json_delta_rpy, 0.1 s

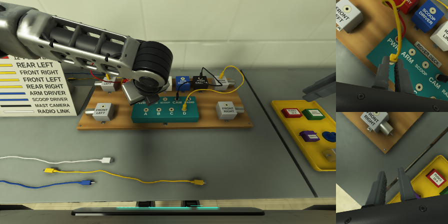R 363 -395 201, 16 25 -95, 84 -54 0, 21. L 403 84 142, 44 28 -86, 54 -84 0, 11. Base. Head 0 53. Camera 114 0 450, 60 0 -80, 0 -100 0

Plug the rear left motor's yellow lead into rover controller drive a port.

{"left": {"position": {"x": 0.6, "y": -0.4, "z": -11.2}, "rotation": {"roll": 0.2, "pitch": -0.2, "yaw": -0.1}, "grip": 0.05}}
